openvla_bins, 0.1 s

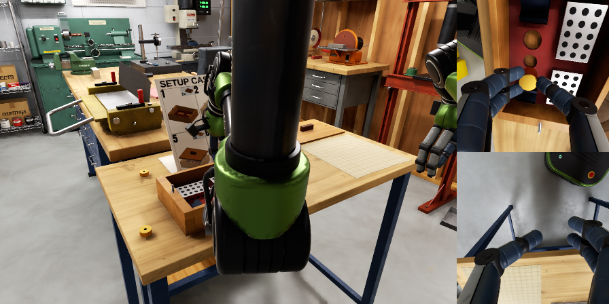R 472 24 669, 0 91 41, -86 21 -47, 31, tips 0 3 139, 12 51 147, -12 51 147. L -11 43 713, 8 95 30, -53 -22 82, 13, tips 0 12 147, 12 -19 148, -12 -19 148. Base. Camera 427, 0 -91 -41

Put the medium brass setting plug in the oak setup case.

128 128 128 128 128 128 63 128 128 128 128 128 128 128 128 128 128 131 130 128 128 128 0 128 128 128 128 128 128 128 128 128 128 128 128
